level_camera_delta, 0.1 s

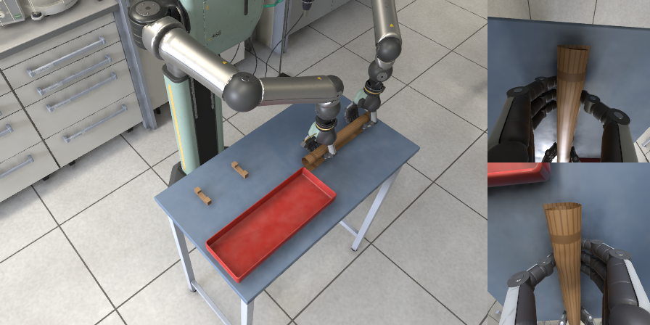R 271 1088 873, 7 100 7, -66 0 75, 29, tips 0 -24 145, 23 22 146, 0 23 147, -23 24 147. L 429 1087 1009, -8 99 -7, 65 0 -76, 30, tips 0 23 144, 23 -21 146, 0 -24 146, -23 -25 146. Base. Camera 1112, 0 80 60, 100 0 0

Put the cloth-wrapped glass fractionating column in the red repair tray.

R501483500500500500485t500514496i500494498m500492497r500491497 L499482500500500500485t500489497i500504498m500507498r500507498 B500500500
